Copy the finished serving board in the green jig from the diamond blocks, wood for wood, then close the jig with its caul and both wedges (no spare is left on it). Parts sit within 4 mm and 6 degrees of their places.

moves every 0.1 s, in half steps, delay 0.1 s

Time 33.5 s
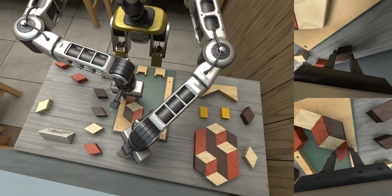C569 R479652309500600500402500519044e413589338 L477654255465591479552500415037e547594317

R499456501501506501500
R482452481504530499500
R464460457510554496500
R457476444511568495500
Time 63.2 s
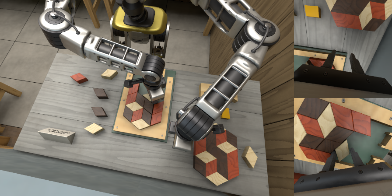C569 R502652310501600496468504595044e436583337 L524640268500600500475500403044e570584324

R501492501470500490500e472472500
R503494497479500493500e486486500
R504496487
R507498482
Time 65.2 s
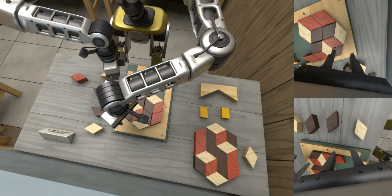C569 R463640328502599488485512598044e396568345 L473640286500600500432500427044e541583316

R387502562513516502500 L400500535500530500500
R389502560511514503500e407502585 L406504535500526500500
R393502556510512502500e412506596 L415512533500522500500
R410502548508510500500e434510589 L435520522499516501500
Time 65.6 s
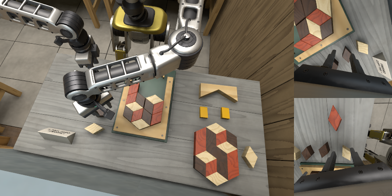C569 R439640341501600496497504600044e374569361 L452641294501600500418501443044e522584317

R433502537507508502500 L459526512500510503500
R460502522 L482522507501506501500
L494512503500502500500
R496500501
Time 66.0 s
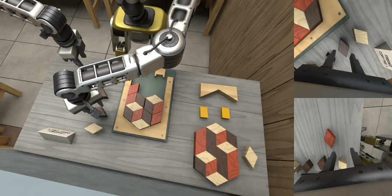C569 R427640348500600500502500600044e362571377 L444645297500600501414501449044e512587320

R500500500 L501500499
hold
L501508499500500500509
L503524497
L503536497
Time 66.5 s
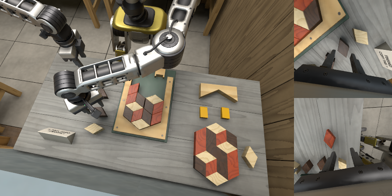C569 R427640348500600500501500600044e362571378 L444646297500600500414500449053e512587320

L501538499
L500530500
L500520500499498501500
L500510500
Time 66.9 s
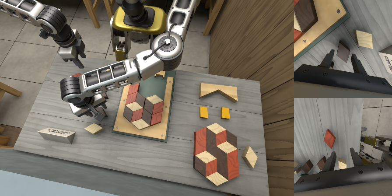C569 R427640348500600500501500600044e362571378 L445653296500600500414500449053e512591321

L500502500500500500500
L500500500
hold
hold
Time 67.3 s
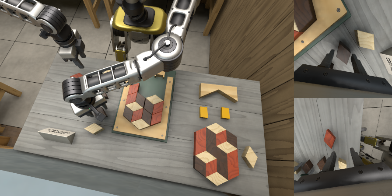C569 R427640348500600500501500600044e362571378 L445655296500600500414500448053e512591321

L500500500500500500460
L500500500500500500460
L500500500500500500460
L500500500500500500490
L500484500500500500490
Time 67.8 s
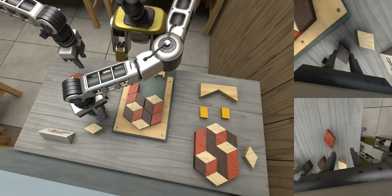C569 R427640348500600500501500600044e362571378 L445655296500600500414500448037e512591321

L500460500500500500490
L520438506500504500500
L554426515500512500500
L584434524501522501500
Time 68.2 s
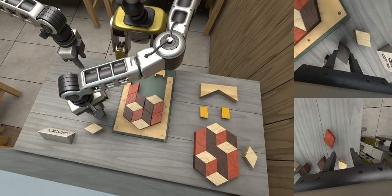C569 R426640348500600500501500600044e362571378 L446647297500600500414500449037e515587319

L608458531503532500500
L620480537501540499500
L625494540501544499500
L627500539501546499500
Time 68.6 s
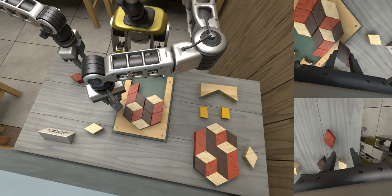C569 R427640348500600500501500600044e362571378 L468637303499600499405499470037e539582316

L627502539501546499500
L624504539501542499500
L618508536501538499500
L597518531501530499500
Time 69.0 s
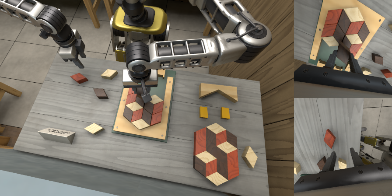C569 R427640348500600500501500600044e362571378 L495637312499600499400499502037e567583322

L565528521501520499500
L535526510501512499500
hold
L501504501
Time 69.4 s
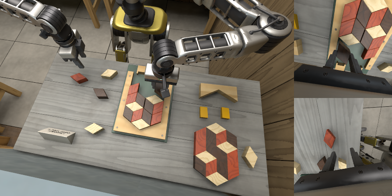C569 R427640348500600500501500600044e362571378 L510641316499600500402499519037e581585330

hold
hold
R489500491500512500500 L500508500
R478500480500526500500 L500518500499498499500
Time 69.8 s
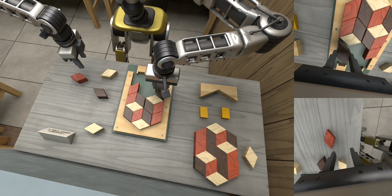C569 R427640348500600500501500600044e362571378 L510642316500600500402500519037e581585330

R471502473500542500500 L500530500e499504499
R468504470500552500500 L500536500
R465510470500556500500 L503534494
R468516473500554500500 L506528492
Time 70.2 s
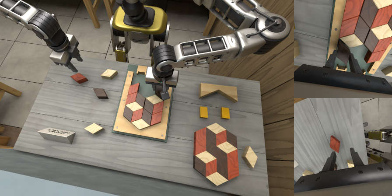C569 R421640343500600500530500595044e361572380 L510648316500600500402500518037e580587330

R479520481500542500500 L504516490
R489520489500528500500 L503506494
R494514494500514500500
hold
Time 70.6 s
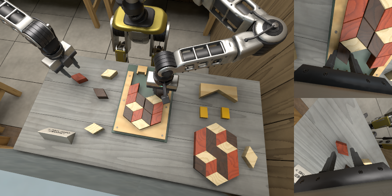C569 R416644338500600500559500581044e360574381 L511652315500600500402500518037e581588330

hold
hold
R503516500499500501509 L501500499500500500510
R503532500e504504490 L501496499500500500507
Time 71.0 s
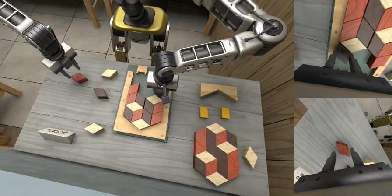C569 R416645338500600500560500580044e360575381 L511652315500600500402500519040e581588331

R500540500 L500478503
R499536499 L497456503500494500500
R500526500 L490448481499470499500
R500514500 L482454456500444500500
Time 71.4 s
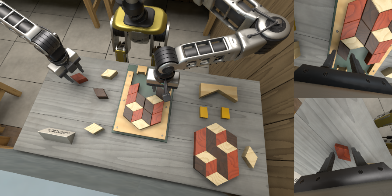C569 R416653338500600500560500580053e361577379 L511645315500600500401500514044e581587331

R500506500 L477470444500430500500
R500502500500502500500 L477486442500426500500
L475496443500424500500e465492478
L477500444500424500500
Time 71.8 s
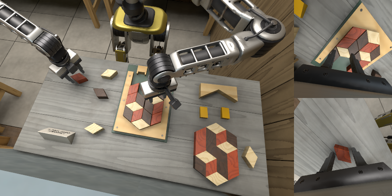C569 R416655338500600500561500579053e361578379 L506640302500600500407500462044e575584326

L477500444499424501500
L478500446499424501500
L477500444500424500500
L475500443500426500500
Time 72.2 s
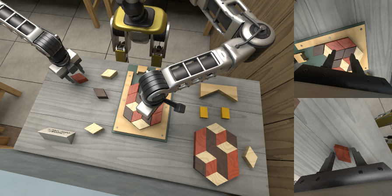C569 R416655338500600500561500579053e361577379 L501640290500600500443500418044e567584322

L475500440499428499500
L477500442497434500500
L480500450499450501500
L485500462499466501500
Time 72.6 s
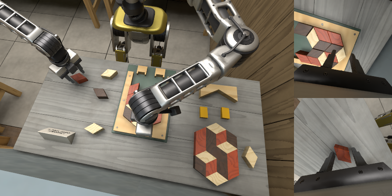C569 R416655338500600500561500579053e361577379 L495640278500600500491500400044e556584319

L492500480500482500500
L497500494
hold
hold
R500500500500500500460
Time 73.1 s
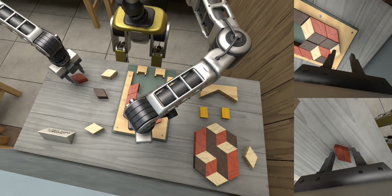C569 R416655338500600500561500579053e361577379 L494640274500600500503500400044e551584317

R500500500500500500460
R500500500500500500462
hold
R500488500
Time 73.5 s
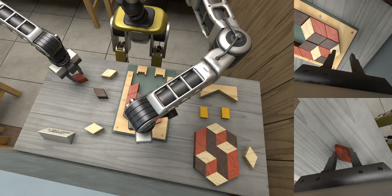C569 R416655338500600500561500579037e361577379 L494640274500600500502500400044e552584317

R500466500
R514444497500496500500
R540430492500492500500
R568434484500484500500
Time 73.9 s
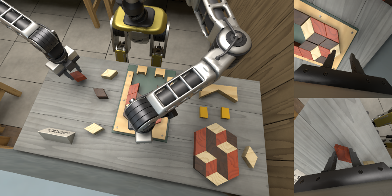C569 R417648338500600499560501580037e361575379 L494640274500600500502500400044e552584317

R594454479500474500500e555464422
R608474476500466500500e574470409
R615490475500460500500e582484409
R616498476501456499500e590494415
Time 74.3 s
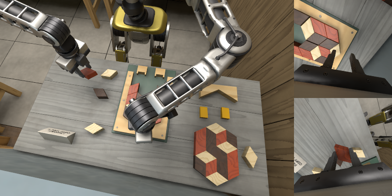C569 R436637334499600499545501590037e372568364 L494640274500600500502500400044e552584317

R616500476501456499500
R615498475499456499500
R615500475499454499500
R615500475499456499500
